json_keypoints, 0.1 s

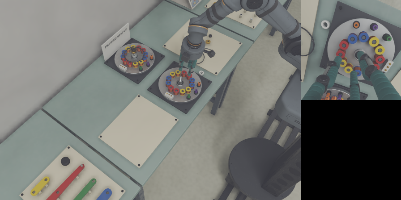R 584 139 973, 11 -4 -99, -89 43 -11, 42. Base. Camera 176 924 2035, 35 -42 -84, -79 -61 -2
{"arm": {"points": [570.9, 142.9, 1091.8, 611.6, 125.3, 976.1, 556.3, 152.0, 969.1]}, "base": [0.0, 0.0, 0.000]}

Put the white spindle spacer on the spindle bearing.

{"arm": {"points": [562.8, 102.1, 1085.1, 598.9, 80.5, 968.6, 543.9, 108.2, 962.8]}}
